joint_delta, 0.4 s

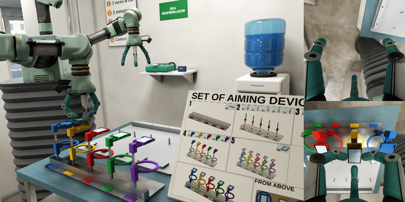R joints 59 101 -60 128 -123 107 65, 261 -490 168, -4 -6 -100, -33 94 -4, 34, tips 0 -26 133, 23 14 133, -19 11 131. L joints 110 23 -89 102 -109 116 -49, 448 64 307, 0 0 -100, 0 -100 0, 142, tips 0 82 147, 71 -41 147, -71 -41 147. Torso joints 426. Base. Camera 455 -1375 407, 4 98 -21, 100 -6 -6

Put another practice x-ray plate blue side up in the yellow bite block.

R513516464442603436433485t500503499i497496498m499501500 L500500500500500500500500 B500500500
